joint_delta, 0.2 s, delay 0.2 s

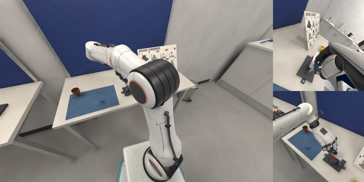R joints -25 15 88 -76 112 78, 592 79 148, 5 -8 -100, 9 -99 8, 15, tips 21 49 176, 34 85 178, 9 84 177, -14 61 80, -31 59 72. Torso joints 364. Camera 20 137 592, 68 -17 -72, -25 -97 0

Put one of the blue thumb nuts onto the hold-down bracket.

R516589379428706486485t504523493i496484494m499491496r500500500l501500501
